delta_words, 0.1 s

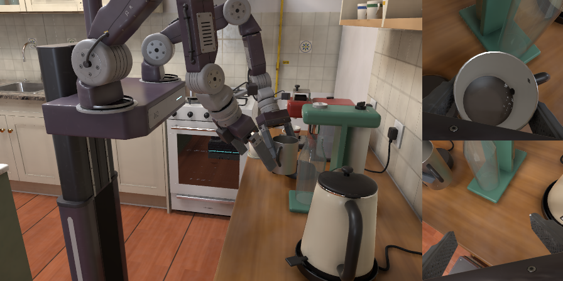R 115 331 785, 49 82 29, 50 0 -86, 110. L 251 418 1033, 30 82 -49, -85 -1 -53, 87. Camera 535, 0 34 94, 100 0 0

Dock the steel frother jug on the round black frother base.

R right 0 open 1 L right 41 up 1 away 42 tipaway 1 ccw 6 close 10
